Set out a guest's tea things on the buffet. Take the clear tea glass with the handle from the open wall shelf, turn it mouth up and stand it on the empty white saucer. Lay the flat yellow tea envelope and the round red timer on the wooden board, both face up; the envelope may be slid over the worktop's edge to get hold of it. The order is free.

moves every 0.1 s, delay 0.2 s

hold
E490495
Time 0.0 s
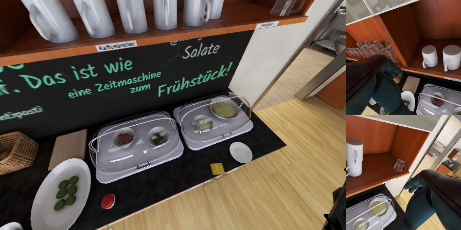C552 R562471319487598511563500578096t515488623i521606624m504606625r487607622e538504258 L452476289509599514591498458096t515512623i521394624m504394625r487393622e458498216 E480552

E465484
E434471
E411461
E410460
E432469
hold
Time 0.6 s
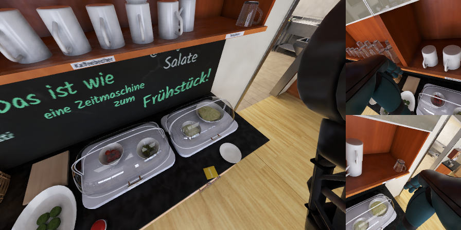C547 R544473329485598508546500589096t515488623i521606624m504606625r487607622e533505264 L442477278506599516597498477096t515512623i521394624m504394625r487393622e462500207 E469547

hold
hold
hold
hold
hold
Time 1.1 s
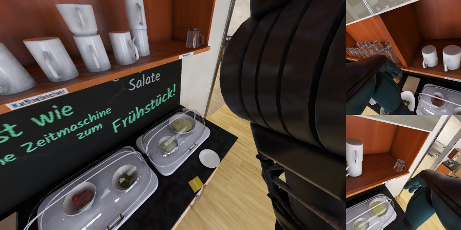C541 R520475336483598504524500597096t515488623i521606624m504606625r487607622e524507270 L433479262502599517600498500096t515512623i521394624m504394625r487393622e468502198 E455541

R499502502500497500500t500502501i500498501m500498500r500498500 L493503499503498496500
R499504503500493501500t500505501i500495501m500495500r500495500 L484505498507497491500
R498506505500490502500t500504501e495504504 L476508497510495487500e472496480
R498507506501488502500t500506501i500494501m500495500r500495500e494506507 L472510497512494485500e465498476
R497508508502486502500i500496500m500495500r500496500e493507508 L471513498513493483500e461500473
R497509507503484502500t500510502i500495501m500498500e493507506 L472515498513493482500e461504474
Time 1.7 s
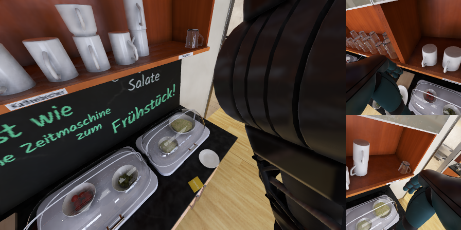C541 R519476337481598503514500599094t515492624i521601625m504602625r488602622e523508270 L427482262514595527599485504096t515512623i521394624m504394625r487393622e463501194 E455541

R497509508503484502500t500501500i500499500m500498500r500498500e491508506 L475519500512492482500e460507475
R497510508504485503500t500510501i500496501m500497500e490509507 L477522501511491482500e462510475
R497509508506486503500t500496499i500502499m500499500e489510507 L480525502510490482500
R497510508507486503500t500506500i500497500m500497500e488512507 L483528502509490481500
R497510508509487502500t500494499i500503499m500501500e487513507 L486531503507489481500
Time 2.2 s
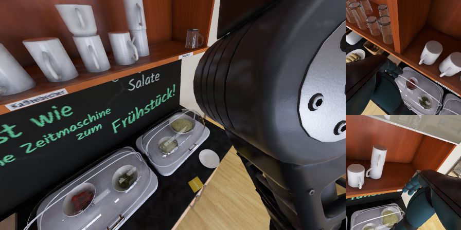C541 R517481341476597503488494599079t515501626i521595626m504597625r488598622e519512274 L414490262536580549588454511096t515512623i521394624m504394625r487393622e443503181 E455541

R497511508510488502500e486515507 L488534503506488481500
R496510507511489501500e485516508 L491536503506487482500e471517474
R496510507511489501500i500501500e486517509 L492538501505485483500e471519473
R496510507512490501500e486518509 L495539500504484484500e474520473
R497510507513491501500e486519509 L496540497503483485500e476522474
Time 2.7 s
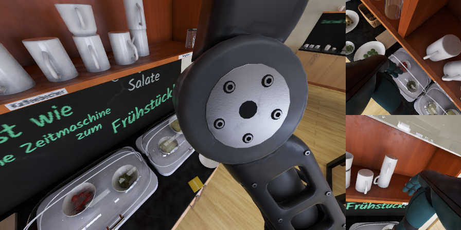C541 R515486345472595513468477592086t515497625i521597625m504597625r488598622e512519277 L409506265546559566565427520096t515512623i521394624m504394625r487393622e429509168 E455541

R497510507514492500500e487521510 L497541496502483486500
R497510506514493499500e488522512 L497540494502482487500e481523474
R496510506514493498500e488523513 L498540492502481487500e482524474
R497509506514494498500e490523514 L497540491502480488500
R497510506514494498500e491524513 L497539490501480489500
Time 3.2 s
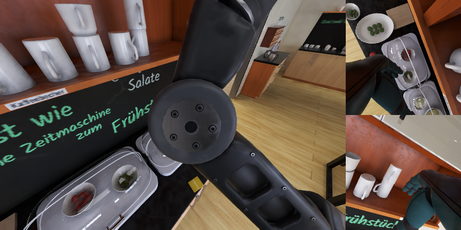C541 R514490349469590531455457578086t515496625i521598625m504597625r488598622e505529282 L407525264537545581537413531096t515512623i521394624m504394625r487393622e417520155 E455541

R497510506515495497500e492525513 L497538489501480489500e489523477
R496509506515495497500e493526514 L497537488501479489500e489525478
R496509506515495497500e495526516 L496537488502479489500e489527479
R497509505515496496500e497527516 L497537488501480490500e491526480
R497509505515496496500e498527516 L497536487501480490500e494524481
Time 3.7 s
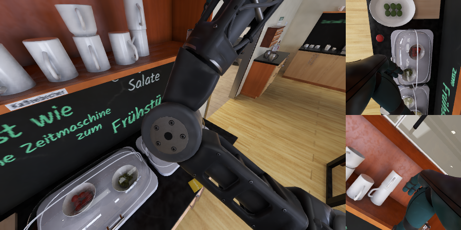C541 R512495353469581550446441560086t515496625i521598625m504597625r488598622e501541289 L404544259513537592507407537096t515512623i521394624m504394625r487393622e411532143 E455541

R497509505514496495500e500527517 L497534486501480489500e498521481
R497510505514496495500e502527517 L497534486502480489500
R496509505514496495500e503528517 L496534486502480488500e497525482
R496509506515496495500e505529517 L497533485501480488500e496527483
R497509506515496495500e507529518 L496532484501480488500e499525483
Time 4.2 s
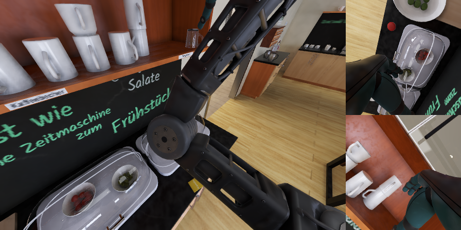C541 R510499356471568567437433540086t515496625i521598625m504597625r488598622e500555297 L401562253487534593478408531096t515512623i521394624m504394625r487393622e408543133 E455541

R497509505514496494500e509529518 L496532484501480488500
R497509505514496494500e510529517 L495531484501481487500
R497509506514496494500e512529517 L495531483501481487500
R498509506514495494500e514528517 L495530483501481487500e503526485
R498509506514495494500e516527516 L495530482501481487500e504529486
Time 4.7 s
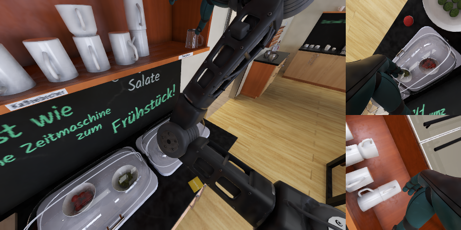C541 R509503359472552581428433518086t515496625i521598625m504597625r488598622e504570306 L398579244464538585450415516096t515512623i521394624m504394625r487393622e408556124 E455541

R498509506514495494500e518528516 L494530482500482486500
R497509506514495494500e521527516 L493528481500482486500
R497509506514495494500e521526514 L492529481500482486500
R497509506514494494500e522525513 L492529480500482486500
R497509506513494494500e524524513 L491529480500482486500
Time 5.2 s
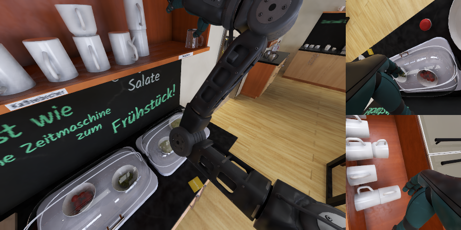C541 R508506362469534589421439496086t515496625i521598625m504597625r488598622e512583314 L395594235448547571429429495096t515512623i521394624m504394625r487393622e410568117 E455541

R498509506513494494500e527523513 L491528479500482486500
R498509506513494494500e527522511 L490529478500482485500
R498509507514493494500 L490528476500482485500e515518486
R498509507513493494500 L489529475500482485500e517516485
R498509507513492494500 L488528474499482486500e517514485
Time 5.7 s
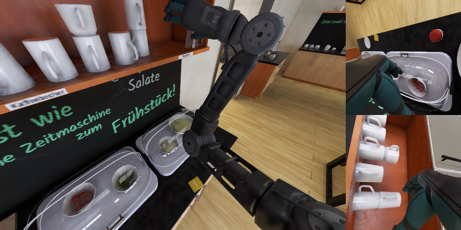C541 R506510365463516591416452475086t515496625i521598625m504597625r488598622e524595320 L390609224442561554419449471096t515512623i521394624m504394625r487393622e416580109 E455541

R499509508513492494500 L488528473499482486500e517517488
R498509508512492494500 L488529472500482486500
R498509508512491494500 L488528471501482485500
R498510508512490494500 L487529469500482485500
R499510509511490494500 L487528467500482486500
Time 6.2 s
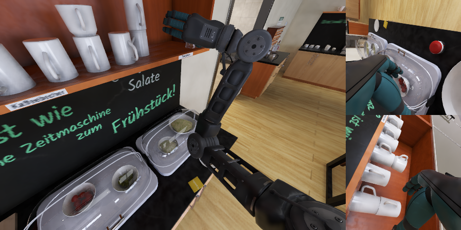C541 R505514369451501587417469454086t515496625i521598625m504597625r488598622e530601321 L384624209445575536422469446096t515512623i521394624m504394625r487393622e425588102 E455541

R498510509510490495500 L487528465501482486500e522516490
R498509509510489495500 L487528463501481486500
R497510509510488495500 L487528462501481486500
R498509510509488496500 L487528460502481487500e523511491
R498510510507488497500 L488528458503482487500e524513492
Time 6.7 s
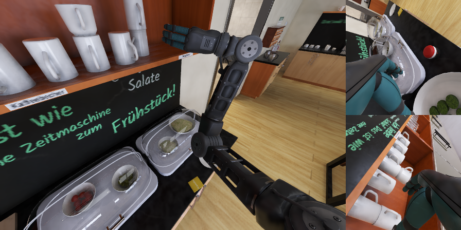C541 R503518372435490576425487435086t515496625i521598625m504597625r488598622e534603322 L378639192457588522437488423096t515512623i521394624m504394625r487393622e436596096 E455541

R498508509506489497500 L489526459503482488500e522512494
R498507507505490497500 L490523463502484489500e518508495
R499505506503493498500 L492519470501487492500e513506497
R499504504502495499500 L494514478501491494500
L497507488500495497500
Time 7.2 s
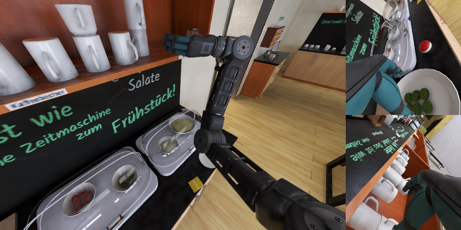C541 R502522376421486560439499421086t515496625i521598625m504597625r488598622e537601324 L373652172471594515462503407096t515512623i521394624m504394625r487393622e447601093 E455541

L499502496500498499500
R500500500 L500500500
hold
hold
B500497500
B500488500
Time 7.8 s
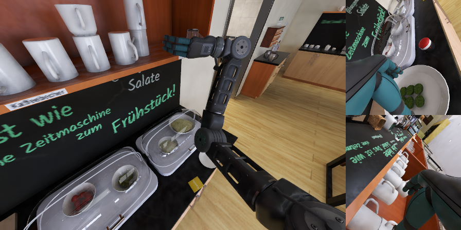C541 R502523377420486558442500419086t515496625i521598625m504597625r488598622e538600325 L372655167474595514468505405096t515512623i521394624m504394625r487393622e449602092 E455541

B500475500
B500461500
B500449500
B500440501
B500434501
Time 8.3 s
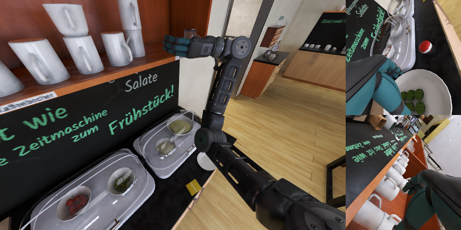C541 R502523377420486558441500419086t515496625i521598625m504597625r488598622e538600325 L372654167474595514468505405096t515512623i521394624m504394625r487393622e449602092 E455541

B500432501
B500432500
B499436500
B499442500
B500451501
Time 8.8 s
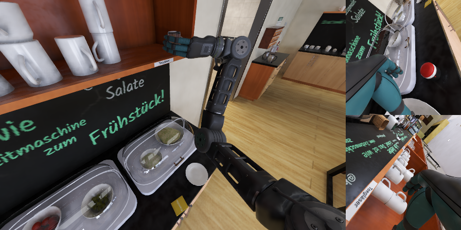C541 R502523377420486558441500419086t515496625i521598625m504597625r488598622e538600325 L372655168474595514468505405096t515512623i521394624m504394625r487393622e449602092 E455541

B501463501
B500476500
hold
hold
hold
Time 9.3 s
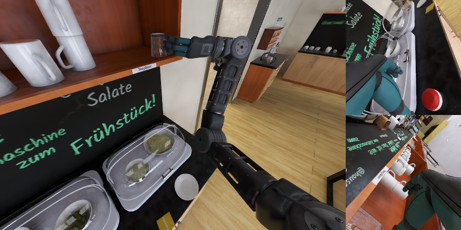C541 R502523377420486558442500419086t515496625i521598625m504597625r488598622e537600325 L372655168474595514468505405096t515512623i521394624m504394625r487393622e449602092 E455541

hold
hold
hold
hold
R497506510
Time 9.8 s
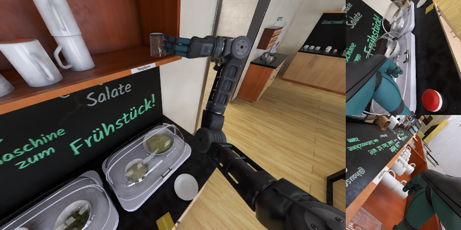C541 R502523377420486558441500419086t515496625i521598625m504597625r488598622e538600325 L372655168474595514468505405096t515512623i521394624m504394625r487393622e449602092 E455541

R493511521
R487515532
R483514535499500499500
R478511534
R476507530
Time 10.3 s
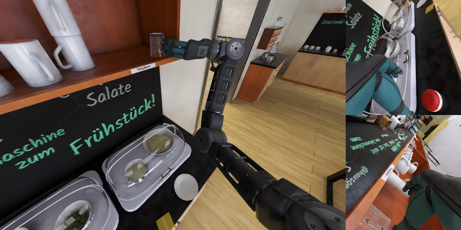C541 R499527384420486558442500419086t515496625i521598625m504597625r488598622e538600325 L372655168474595514468505405096t515512623i521394624m504394625r487393622e449602092 E455541

R476504525
R478503522
R482502518
R486502515
R492501508
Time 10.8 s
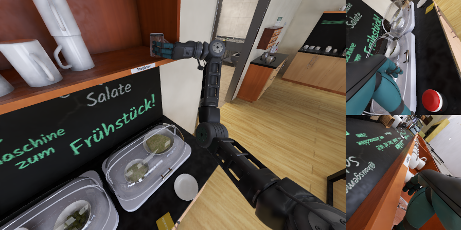C541 R488530398419487558442500419086t515496625i521598625m504597625r488598622e538593327 L372655168474595514468505405096t515512623i521394624m504394625r487393622e449602092 E455541

hold
hold
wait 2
Rt500504500i500495500m500495500r500495500
hold
Rt500504500m500495500r500495500
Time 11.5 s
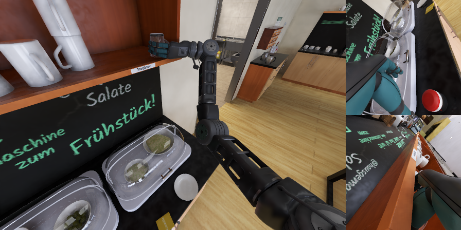C541 R484531402420487558442500419086t515496625i521598625m504597625r488598622e538590328 L372655168474595514468505405096t515512623i521394624m504394625r487393622e449602092 E455541

Rt500504500i500496500m500495500r500495500
Rt500504500i500495500m500495500r500495500
Rm500495500r500495500
Rt500503500i500495500m500495500r500495500
Rt500504500i500495500m500495500r500495500
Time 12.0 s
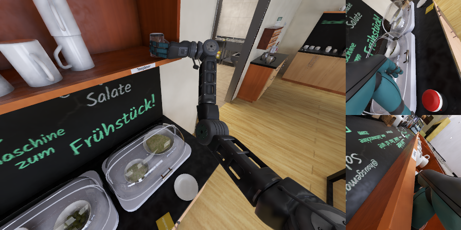C541 R484531402419487558442500419072t515502625i521590625m504590625r488590622e538590328 L372655168474595514468505405096t515512623i521394624m504394625r487393622e449602092 E455541

Ri501500500m500495500r500495500
Rt500504500i500502500m500501500r500495500
Rt500504500r500495500
Rt500504500r499500500
Rt500499500m500499500
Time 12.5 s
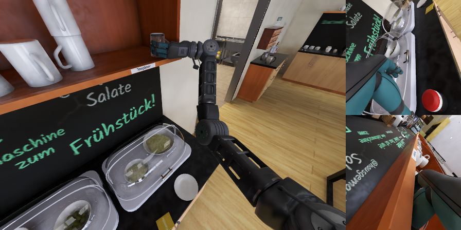C541 R484531402419487558442500419063t515507625i521587625m504584625r488583622e538590328 L372655168474595514468505405096t515512623i521394624m504394625r487393622e449602092 E455541

Rt501513499i500492500m500495499r500498500
Rt502527496i500484499m500491499r501496500
Rt503538492i499479498m500489498r501495499
Rr500494499
R500500500t503538491i499478497m500486498
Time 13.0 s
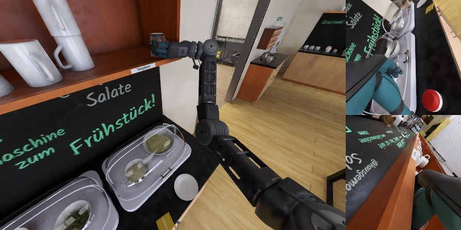C541 R484531402420487558442500419057t515511624i521584625m504584625r487583622e538590328 L372655168474595514468505405096t515512623i521394624m504394625r487393622e449602092 E455541

Ri500478497r500494500
Rt503538490
Rr501494500
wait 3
R501496499
R502489496
